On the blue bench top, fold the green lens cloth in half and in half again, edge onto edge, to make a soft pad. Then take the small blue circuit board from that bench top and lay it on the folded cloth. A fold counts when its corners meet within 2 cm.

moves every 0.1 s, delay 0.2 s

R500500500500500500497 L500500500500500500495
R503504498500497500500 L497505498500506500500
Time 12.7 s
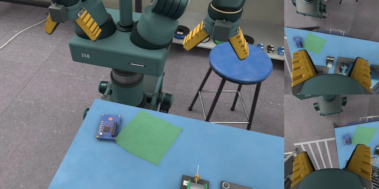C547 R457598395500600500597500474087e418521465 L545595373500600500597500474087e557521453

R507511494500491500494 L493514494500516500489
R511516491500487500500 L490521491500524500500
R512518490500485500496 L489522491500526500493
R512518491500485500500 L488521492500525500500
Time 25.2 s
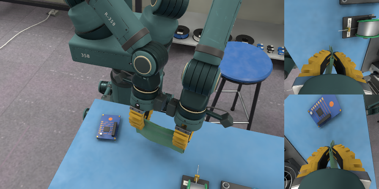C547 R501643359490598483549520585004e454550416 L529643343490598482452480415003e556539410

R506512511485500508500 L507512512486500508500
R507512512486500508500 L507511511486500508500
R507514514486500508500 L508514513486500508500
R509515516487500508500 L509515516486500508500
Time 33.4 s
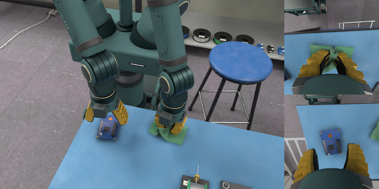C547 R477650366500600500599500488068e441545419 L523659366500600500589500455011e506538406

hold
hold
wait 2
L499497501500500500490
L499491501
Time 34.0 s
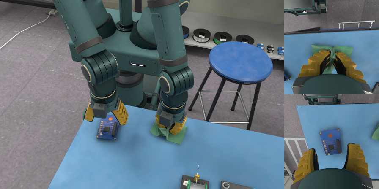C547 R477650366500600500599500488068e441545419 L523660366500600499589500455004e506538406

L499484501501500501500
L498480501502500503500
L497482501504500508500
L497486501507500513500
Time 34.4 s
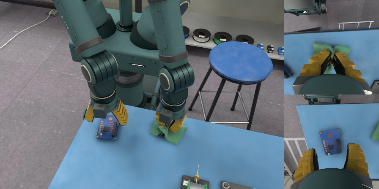C547 R477650366500600500599500488068e441545419 L523656366499600500589500455002e506536409

L497487502508500516500
L496486502508500517500
L495486503508500517500e522500497
L495486502508500515500e517502496
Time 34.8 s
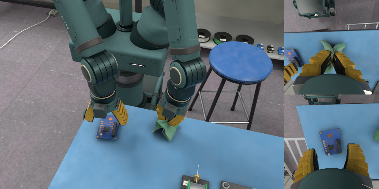C547 R477650366500600500599500488068e441545419 L522649367483598508588519456002e515533410

L497492501505500510500
L499497500
hold
hold
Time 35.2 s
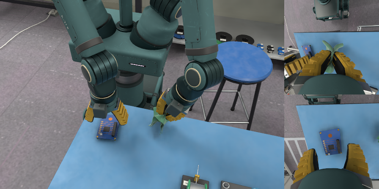C547 R477650366500600500599500488068e441545419 L520644367464592518582540459002e523533409

hold
hold
L501503500503500507500
L502506499506500513500
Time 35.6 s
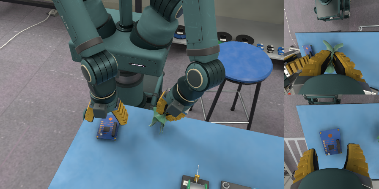C547 R477650366500600500599500488068e441545419 L520644367463591518581541459002e523533409

L505509497508500516500
L505510496508500516500
L509513494506500513500
L514515490504500508500
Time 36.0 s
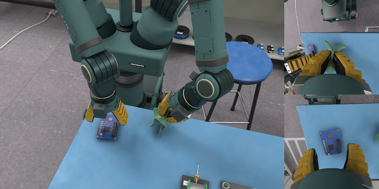C547 R477650366500600500599500488068e441545419 L521646367451583525574555462002e528538403

L518516487503500505500
L519515485e506523481
L520513486500500501500e505519485
L519510488500500500522
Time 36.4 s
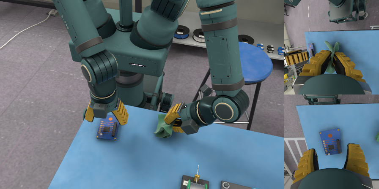C547 R477650366500600500599500488068e441545419 L526652363440574531566568466002e533548393

L512505493
L505500497
L501497499
L501496499
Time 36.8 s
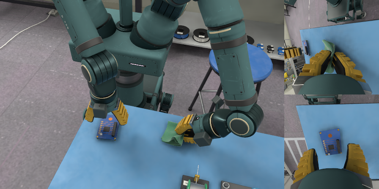C547 R477650366500600500599500488068e441545419 L533656358439573531565568467002e535555388

L501497499
L501499500
hold
hold
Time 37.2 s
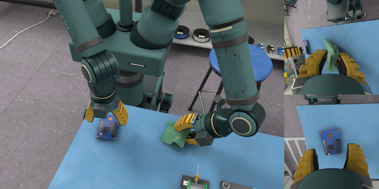C547 R477650366500600500599500488068e441545419 L533655358439573531565568467024e535554389

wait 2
L504498498
L508497496
L513496494
L514494493499500499500
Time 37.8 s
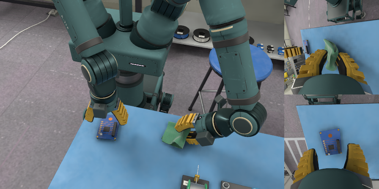C547 R477650366500600500599500488068e441545419 L535654357439573531565568467024e535554389

L514486494497500494500
L514477497494500488500
L517474500492500486500
L523476502492500485500e492475521
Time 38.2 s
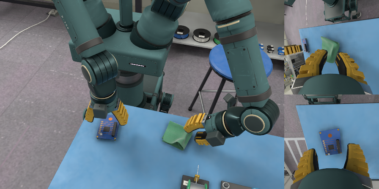C547 R477650366500600500599500488068e441545419 L540650355444578529569563465024e537553390

L533481504493500485500
L541483506493500485500
L545485508494500486500
L546485508494500486500
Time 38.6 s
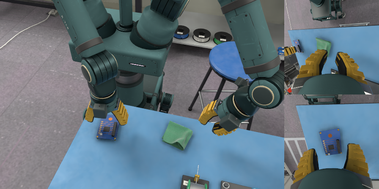C547 R477650366500600500599500488068e441545419 L552640356462590519580543459024e535542399

L541488507494500488500
L532490506495500490500e502493509
L519494504
hold
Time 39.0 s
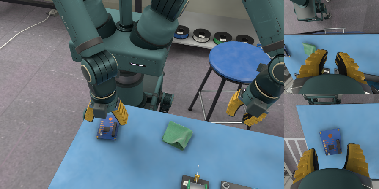C547 R477650366500600500599500488068e441545419 L570635359479597510587524456024e538536406

hold
hold
R500511502
R500522503500499500500
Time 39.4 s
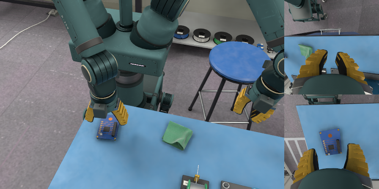C547 R477650366500600500599500488068e441545419 L573634359482598509587520456024e538535407

R500526502
R499523501
R499513500
R500505500
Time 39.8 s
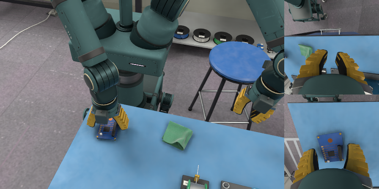C547 R477658366500600500599500489068e443548416 L573634359482598509587520456024e538535407

hold
R501500500500500500479
hold
hold
hold
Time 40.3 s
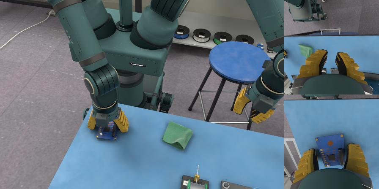C547 R477660366500600500599500489068e444550414 L573634359482598509587520456024e538535407

hold
R499502500
hold
R499502500500500500492
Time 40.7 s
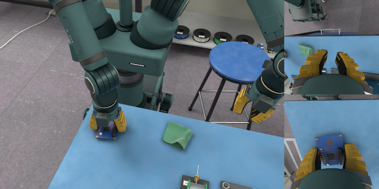C547 R477660367500600500599500489055e444550415 L573634359482598509587520456024e538535407

hold
hold
hold
hold
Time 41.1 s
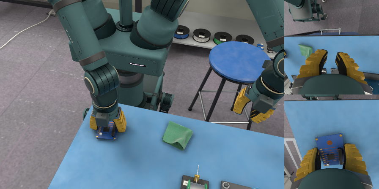C547 R477660367500600500599500489055e444550415 L573634359482598509587520456024e538535407

hold
hold
R500492500
R502482500
R511472498500500500504
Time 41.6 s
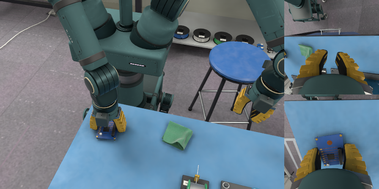C547 R477660367500600500599500489055e444550415 L573634359482598509587520456024e538535407

R520470497
R534476495
R546486493
R553494493
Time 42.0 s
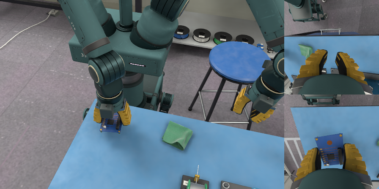C547 R482649365500600500599500489055e444546418 L573634359482598509587520456024e538535407

R553497492
R553499492
R552500492
R551505493
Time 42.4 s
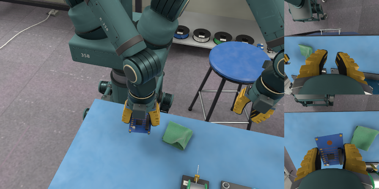C547 R504646362499600500599501489055e457550416 L573634359482598509587520456024e538535407

R546511493
R534520495
R522526496
R510524498 L500500500
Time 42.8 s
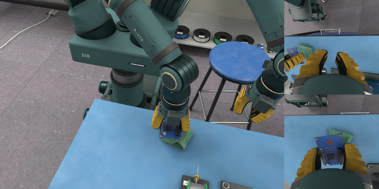C547 R525649359499600500599501489055e471561414 L573634359482598509587520456024e538535407

R503518499
R500509500
hold
hold
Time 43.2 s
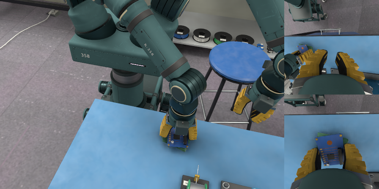C547 R529658358500600500599500489055e477569412 L573634359482598509587520456024e538535407

R499501500500500500514
hold
hold
hold
R500498500
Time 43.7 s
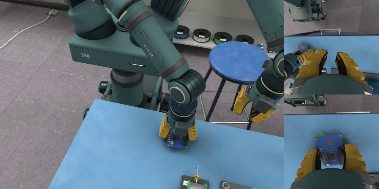C547 R528658358500600500599500489056e477569412 L573634359482598509587520456024e538535407

R500487500
R500474501
R495462504
R488458508
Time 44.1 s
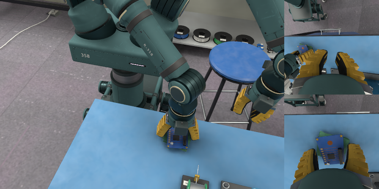C547 R528656358500600500599500489068e477568412 L573634359482598509587520456024e538535407

R477463513e475465512
R469470518e470464514
R469479518e473470514
R475484515e478477512
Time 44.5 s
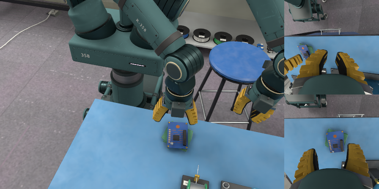C547 R523640361500600500599500489068e470555417 L573634359482598509587520456024e538535407

R485491509
hold
R500501499500500501500
hold
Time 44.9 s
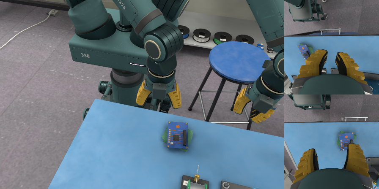C547 R513633368500600500599500489068e461545422 L573633359482598509587520456024e538535407

R500500500
hold
hold
hold
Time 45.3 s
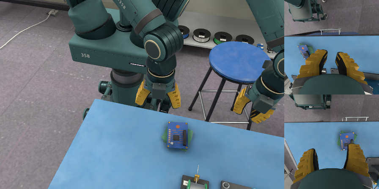C547 R513633368499600500599500489068e461545422 L573634359482598509587520456024e538535407

hold
hold
hold
hold
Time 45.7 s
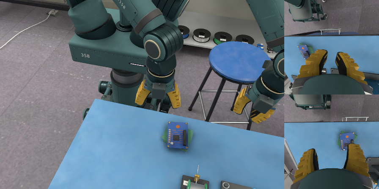C547 R513633368499600500599501489068e461545422 L573634359482598509587520456024e538535407

hold
hold
hold
hold
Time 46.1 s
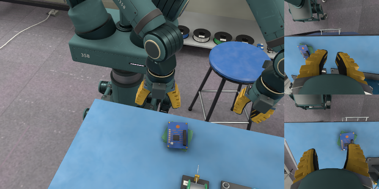C547 R513633368499600500599501489068e461545422 L573634359482598509587520456024e538535407

done
